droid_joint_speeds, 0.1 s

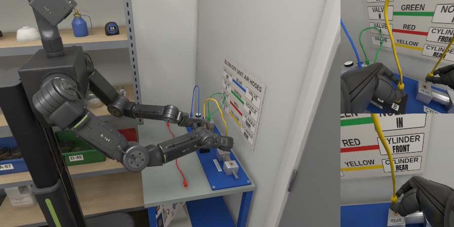R joints 36 10 -25 60 28 -36 52, 701 -102 102, 28 65 -71, 92 -40 0, 3, tips 14 28 104, 14 50 106, 6 38 52, -9 36 47, -18 35 42. L joints 28 2 -40 77 -14 -52 101, 630 -18 103, 42 -57 -71, -80 -60 0, 4, tips 14 -27 104, 14 -49 106, 6 -38 53, -8 -36 47, -19 -36 43. Torso joints 871. Base. Camera 276 -891 767, 18 85 -50, 97 -22 -3

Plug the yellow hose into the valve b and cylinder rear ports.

[0.00, 0.00, 0.00, 0.00, 0.00, 0.00, 0.00, 1.00, 0.000, 0.000, 0.000, 0.000, 0.000, 0.000, 0.000, 0.000, 0.000, 0.000, 0.000, 0.000, 0.000, 0.000, 0.000, 0.00, 0.00, 0.00, 0.00, 0.00, 0.00, 0.00, 1.00, 0.000, 0.000, 0.000, 0.000, 0.000, 0.000, 0.000, 0.000, 0.000, 0.000, 0.000, 0.000, 0.000, 0.000, 0.000, 0.000, 0.000, 0.000, 0.00]
